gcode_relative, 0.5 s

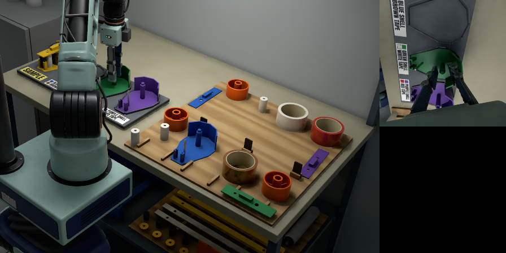R 503 348 64, -1 1 -100, 93 38 0, 32. Base. Camera -630 -768 954, 67 47 -57, 61 -79 7

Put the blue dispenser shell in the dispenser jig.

G91 G1 X-0.3 Y-4.4 Z32.3 A0.0 B0.1 C1.0 S31.8
